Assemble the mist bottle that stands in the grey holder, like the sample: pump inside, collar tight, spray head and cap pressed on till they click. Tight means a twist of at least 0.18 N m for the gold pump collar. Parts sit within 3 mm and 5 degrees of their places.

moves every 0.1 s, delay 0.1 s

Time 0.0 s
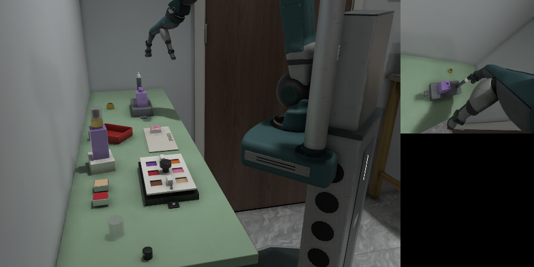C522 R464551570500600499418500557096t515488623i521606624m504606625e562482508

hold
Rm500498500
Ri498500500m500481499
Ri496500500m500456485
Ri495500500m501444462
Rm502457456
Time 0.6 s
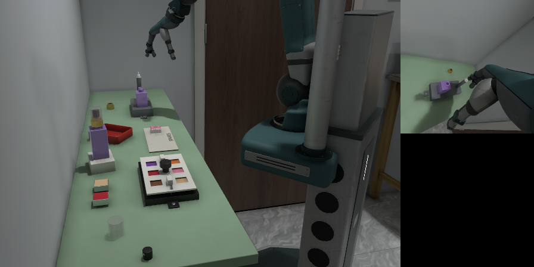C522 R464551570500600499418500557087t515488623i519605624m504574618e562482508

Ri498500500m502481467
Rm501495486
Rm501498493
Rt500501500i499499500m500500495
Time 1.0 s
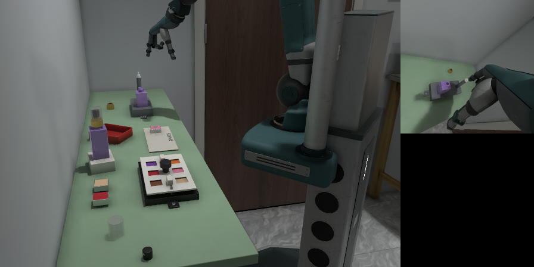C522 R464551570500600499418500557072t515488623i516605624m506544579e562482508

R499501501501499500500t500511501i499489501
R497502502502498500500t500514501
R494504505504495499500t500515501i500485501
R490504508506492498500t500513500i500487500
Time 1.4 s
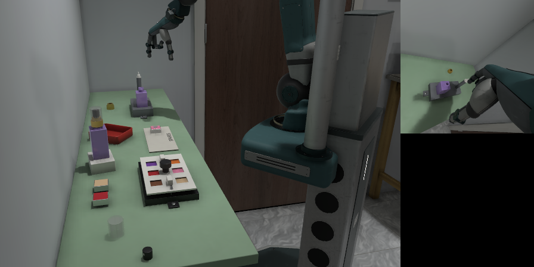C522 R463552571500600501417499555056t515499624i515595625m506544574e561482508

R487504510509489498500t500513500i500487500
R485503511510487498500t500513500i500488500
R484503512511487498500t500502500i500498500
R484503513512487497500t500510499i501490499m500500499
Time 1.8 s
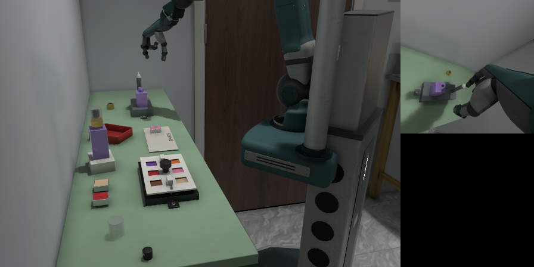C522 R458553575502599514409496541033t515514624i515579625m506544574e557483511

R484502513512487497500t500502500i500496500m500499500
R484502512512487497500t500503500
R484503512512487497500t500502500i500497500
R484503512513487497500t501515497i502484497m500500498
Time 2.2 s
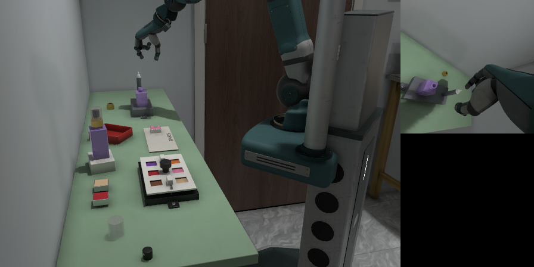C522 R451554581502595531402495522027t515517624i515575625m506543574e552484515

R484503513513488498500t499500500i500499500m500501500
R484503513513488498500t499498501i499504501
R485503512512489497500
R487503510511490497500t500498500m500500501
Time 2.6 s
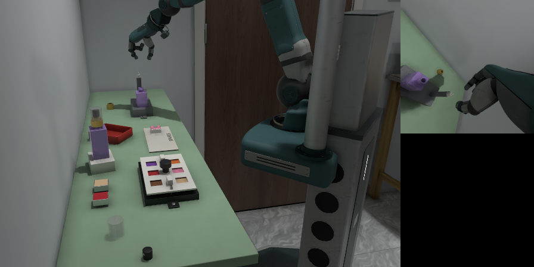C522 R444555587498588548400496503023t515520624i515572625m506544574e546486518

R490503508509492498500
R493503506506495499500
R496502503503497499500
hold
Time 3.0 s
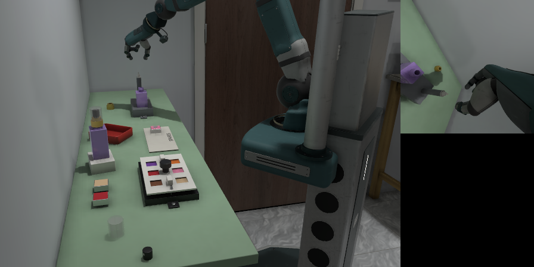C522 R440557591496582557400500492025t515520624i515574626m506544574e543488520

hold
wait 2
R500504502t500505501i500495500
R500511504500501500500t501508499i501491498m500500499
R499521505t500504500i500496499m500499500
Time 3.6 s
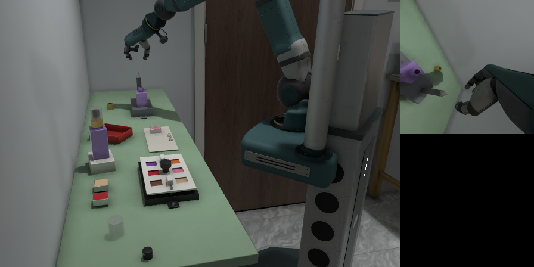C522 R440557591496582557400500492024t515520624i515573626m506544574e542488520

R498529505t501510498i501489498m500500499
R499530504t500498501i500502501m500500501
R500527502t501506499i501494499m500500499
R500519501t499496501i499505501m500500501
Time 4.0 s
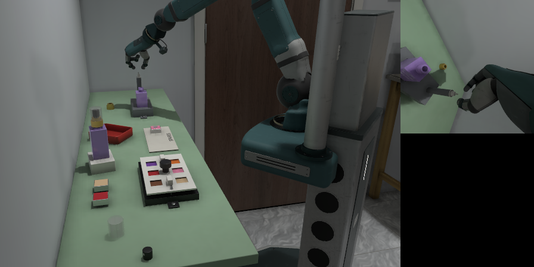C522 R439567593496582557400500493010t516529623i516564624m506543574e539490523

R500512500
R500506500
Rt500498500
hold
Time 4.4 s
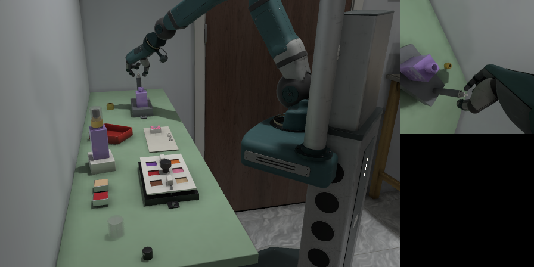C522 R440573593496582557400500493016t515525624i515568625m506543574e537491524

hold
R500501500t500505500i500495500
hold
R500501500i500495500
Rt500504500i500495500
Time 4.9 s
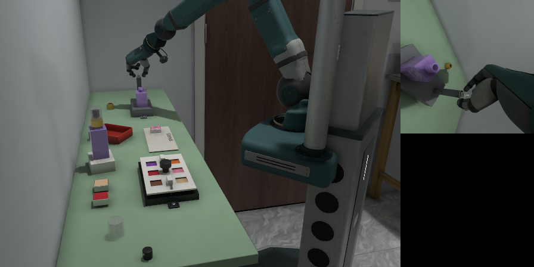C522 R439574593496582557400500493011t515529624i515565625m506543575e537491524

Rt500504500i500495500
Ri501495500
R500495500t500504500i501494500
R500487500t500504500i500498500
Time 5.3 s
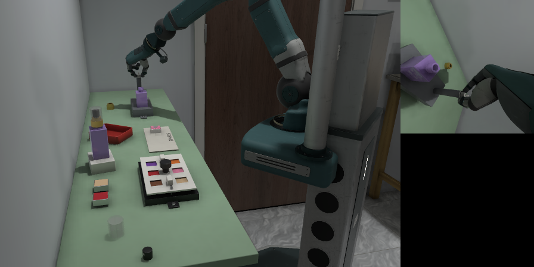C522 R439574593496582557400500493004t515533624i516560626m506543575e537491524

R500474500t500504500i500500499
R500463500t500502499i500496498
R500457500t500505498i501491497m500500498
R501458499t501508497i502487497m500500497
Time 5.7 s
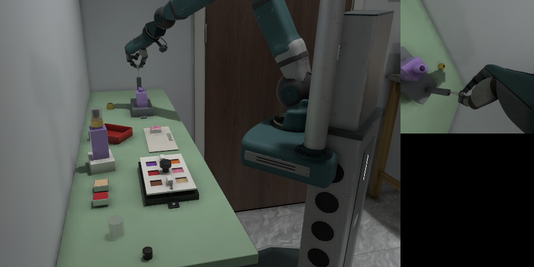C522 R439562593496582557400500493002t515534624i516558625m506543575e540490523

R501467497t501509497i502489497m500500497
R503478491500499500500t501510497m500500497
R506490478500497500500m500500497
R509498465500496500500m500500497
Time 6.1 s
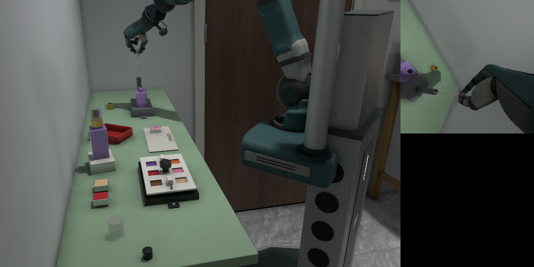C522 R440550590495582557400500492000t515534624i516556625m506543571e543487520

R510504459500495500500m500500497
R510509460500494500500
R507511470m500500497
R504510481499497500500
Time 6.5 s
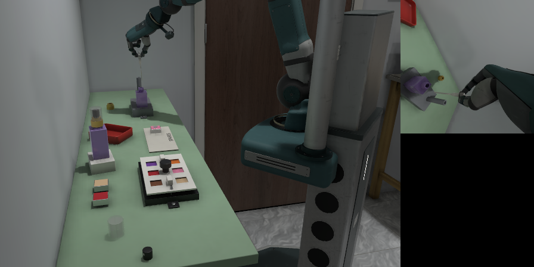C522 R444552575491582557401500484001t515534624i517556625m506544568e551484513

R501507491i501491497m500500497
hold
hold
Rt502510497m500501498
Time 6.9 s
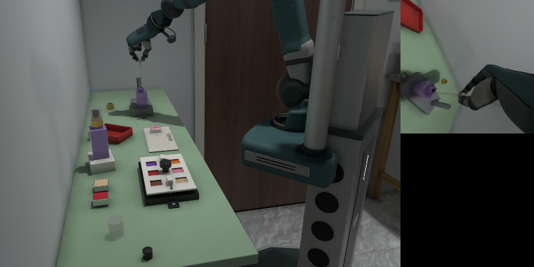C522 R445554571490582557402500483001t515534624i516556625m506544565e553483511

hold
hold
R498502500
R495505500
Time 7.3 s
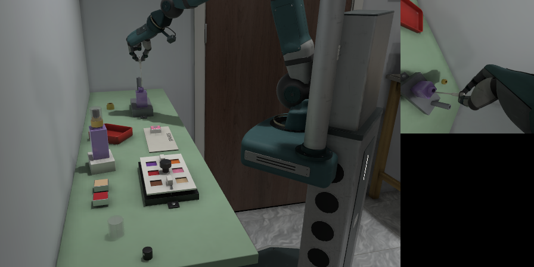C522 R445554571490582556402500483001t515534624i516556625m507545563e553483511

R495508500500499500500
R497510500
R499512500
R500515500
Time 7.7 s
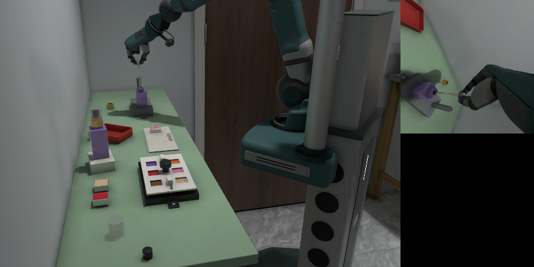C522 R443558571490582556402500482001t515534624i516556625m507545563e551484512

R502521500500500500500
R503526500
R502529500
R501530500
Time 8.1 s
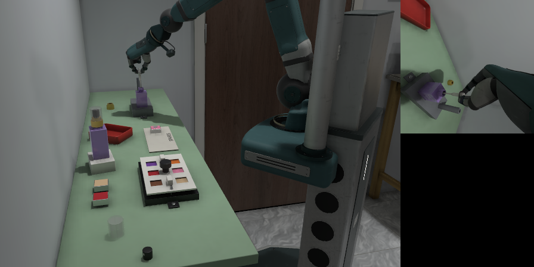C522 R444567571490582557402500482001t516534624i516556625m507545563e549485513

R501525500
R501520500
R500513500
R500510500
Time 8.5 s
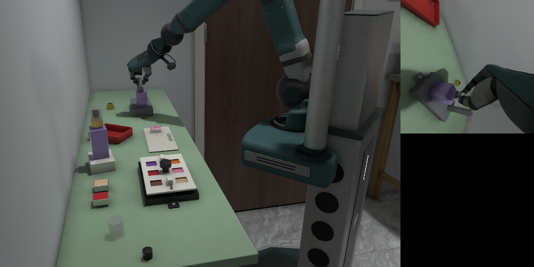C522 R444577571490582557402500482001t516534624i516556625m507545563e545486515

hold
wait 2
Rt501508498i501493498
R500501500501499499500t500503499i500498499
Rt500499500i500501500
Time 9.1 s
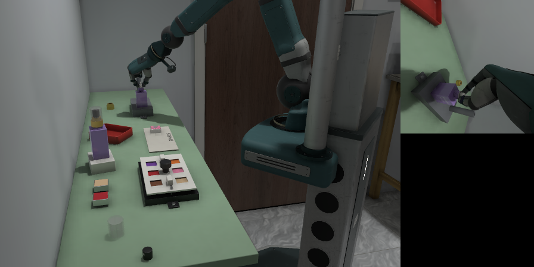C522 R444578571490582557402500482001t515534624i516556626m507545563e544486516

R500500500499501500500t500497500i500503500
R499495501t500495500i499505500
R498488501t500482500i499520499m500500502
R494478503499501500500t500481500i499523499m500499507
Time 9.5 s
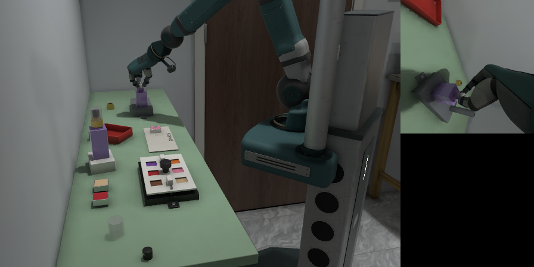C522 R444578571490582556402500482006t515531624i516559626m507545563e544486516

R487473506498501500500t500486500i500518500m500499505
R475481512496503500500i500507500m500500506
R464495516495504500500m500500506
R458511519494504499500
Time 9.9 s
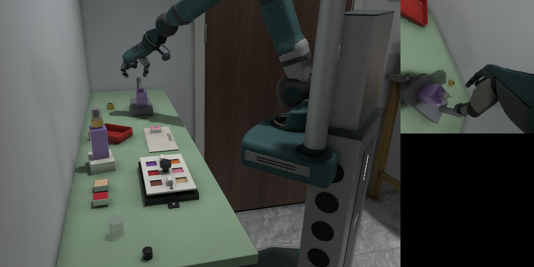C522 R439569574491584554401500485033t515514624i515581625m507544569e543487516

R457522519494504499500
R459530518494505500500
R463535516495505501500
R469536513496504501500
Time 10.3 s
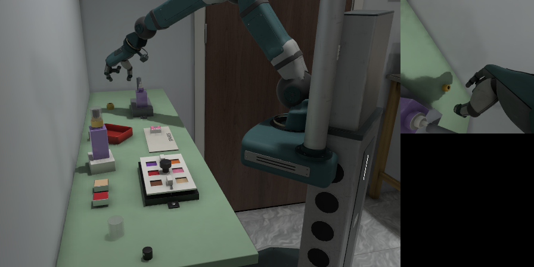C522 R422577581497588547400501491034t515513624i515580625m507544574e526498525

R475534510497502500500
R484526506499501500500
R492517503499501501500
R498508500
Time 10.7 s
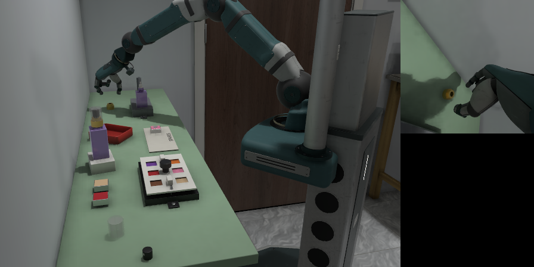C522 R411590586499591542400501495034t515513624i515580625m507544574e514509531

R499503500
hold
R500500500
hold
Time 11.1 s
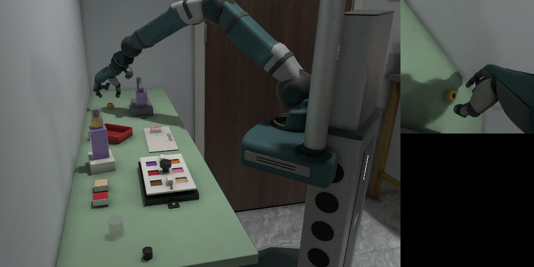C522 R410592586498591542400500496034t515513624i515580625m507544574e513510531

hold
R501505500t500504500i500497500
R501511500t501513499i501488499m500500498
R501519500t500506500i500495500m499500500
R501523500t501515498i502486498m500500498
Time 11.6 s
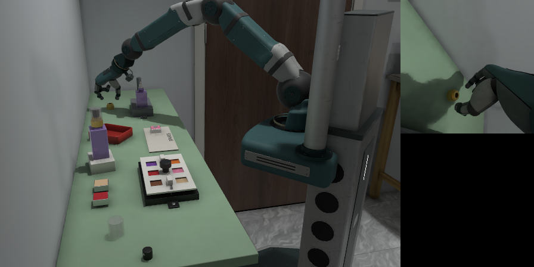C522 R411595586498591542400500496024t516520624i515574625m506544573e513511531

R501520500t500495501i500505501m500500501
R500514500
Rt499491501
R500502500i499503500
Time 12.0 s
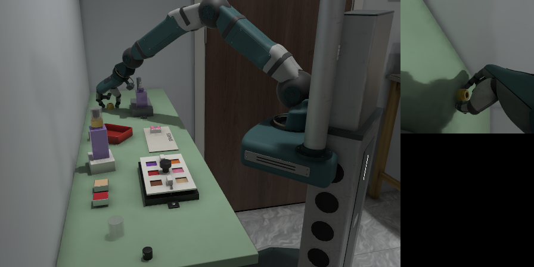C522 R411603586498591542400500496026t516519625i516575626m506544574e511514533

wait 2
R500501500t500507500i500495500
R500502500t500506500
Rt500506500i500495500
Rt500505500i500495500
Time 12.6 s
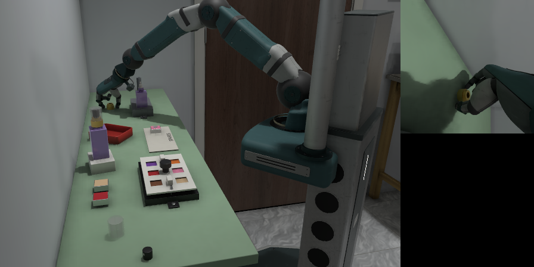C522 R411603586498591542400500496023t515521625i515574626m506544574e510514533

Rt500505500i500494500
R500500500t501505500
R500496500t501505500i500494500
R501490500t500501500i500498500
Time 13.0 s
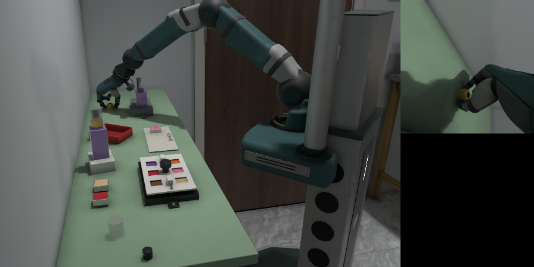C522 R411603586498591542400500496016t515526625i515569626m506544574e510514533

R505477498t501505499i501494499
R511465496t500508498i501492498m500500497
R519456492500500500500t500505498i500495498
R526453489t500507498i500493498m500500497
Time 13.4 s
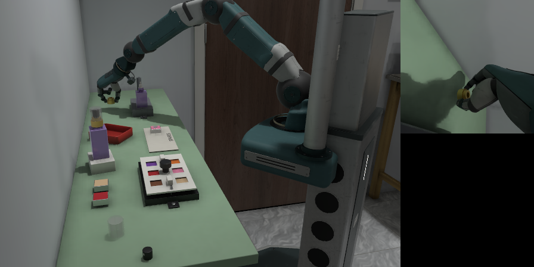C522 R413595585498591542400500496014t515527625i515567626m506544573e514509531

R533455486m500500497
R537458485t501508499i501493499m500500497
R541463484500501499500t501509498i501492498m500500497
R543468483t501510498i501490498m500500497
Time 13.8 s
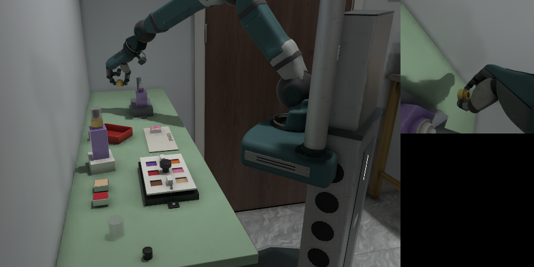C522 R425576579498590543400499496014t514527624i515567625m507544569e528495524

R540481483t502511498i502489498m500500497
R534494485499501499500t501512497i502488497m500500497
R522506491m500500497
R511511496
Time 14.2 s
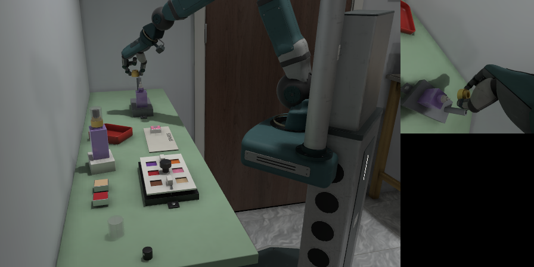C522 R442568572498590543400500497013t515527625i515566626m507544566e544487516

R504509499t501510498i501491498m500501498
Rt501507499i501494499m500501499
Rt501506499i500495499m500500501
Rm500500502
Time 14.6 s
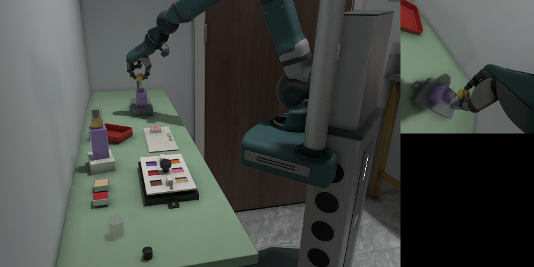C522 R445571571499591542400500498014t514527625i515566626m507545563e545486516

Rm500499503
hold
hold
R500505500
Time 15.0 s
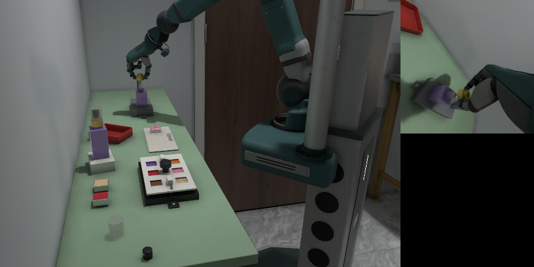C522 R445571571499591542400500498014t514527625i515567626m507544566e545486516

R499510500
R499514500
R500515500
R500513500
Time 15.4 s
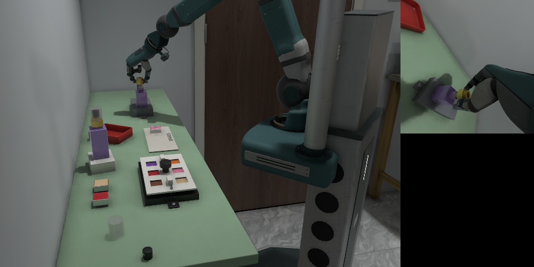C522 R444575571499591542400500498014t514527625i515567626m507544566e544487516

R500510500
R500508500
R501506500
Ri501493498
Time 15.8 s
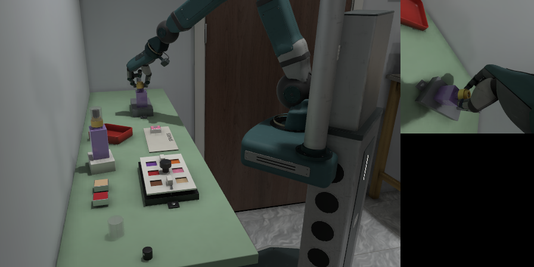C522 R444579571499591542400500498013t514527625i515567626m507544566e542487517

Rt502508498i502492498
Rt501507499i501494499m500501500
R500500500t500506498i501495499
hold
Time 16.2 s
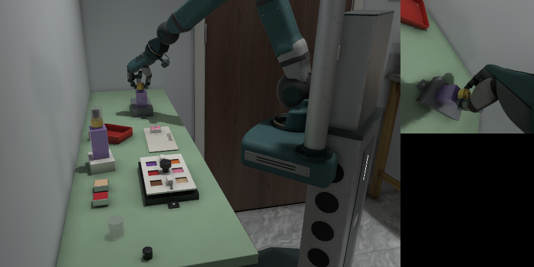C522 R444580571499591542400500498013t515527625i515566626m507544566e542488517

Rm500500501
R500500500499501500500t500506499
R499499501494507501500
R499498503487515501500m500500501
R499498505478527504500t500506499i500495499
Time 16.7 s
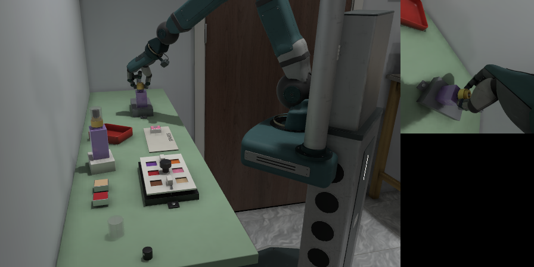C522 R444580571500592539400500501014t515527624i515566625m507544566e542488518

R500498506472537507500
R502499506470543512500m500500501
R503500506472544516500
R504500505475543521500t502507499
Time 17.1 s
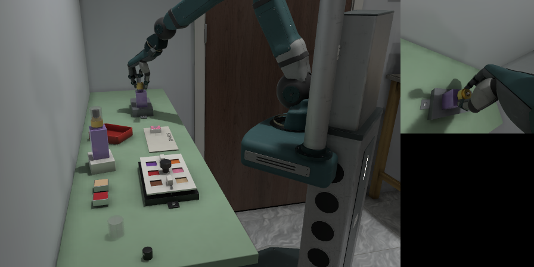C522 R444579572501600502412499548013t513527624i515566625m507544567e540489520

R506502504477542526500i501494499m500500499
R507503502479539533500t503508498i501493498
R508504501482534536500t503508498i502492498m500500498
R507504500487524531500t503509498i501491498m500500497
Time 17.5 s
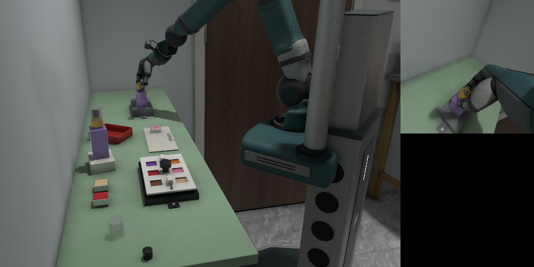C522 R444580572459589480455499589013t513528625i515566626m507544567e544487519

R505503501492514523500
R502502501497507512500m500501498
R501501500499502504500
R500500500
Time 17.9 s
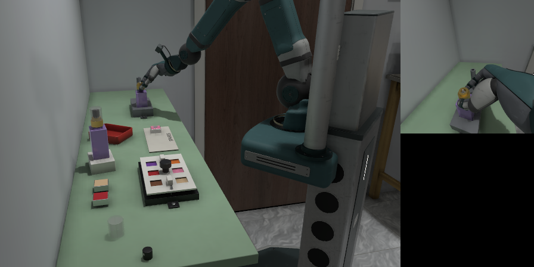C522 R445580572427567484478500598013t514528624i515566625m507544564e545487518

R500500500500500500500t502506499i501494499
Rt502504499i501496499
R500500500501499499500t500501500i500499500
Rt500499500i500501500
R500500501502499499500t500497500i500503500
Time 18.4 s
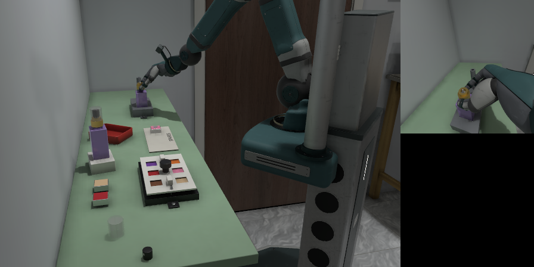C522 R445580572427567484478500598014t514527624i515567626m507545564e545487518

R500500501502498499500t500495500i500505500
R499499501507495495500t501492500i500507500m500499505
R498498500513489488500m500498507
R496497499519480478500t501497500i500503500m499498508
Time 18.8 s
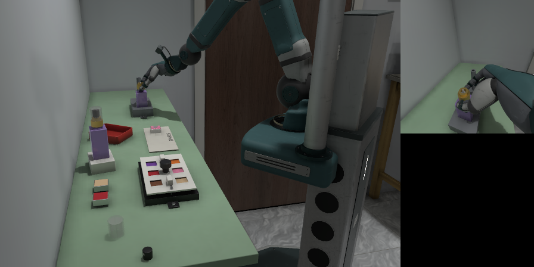C522 R445580573430570485475495597021t514522625i515572626m507545564e545487518

R494497498523472469500m499500506
R493496499523466464500
R493497499519463463500
R492498498515462463500m500500501
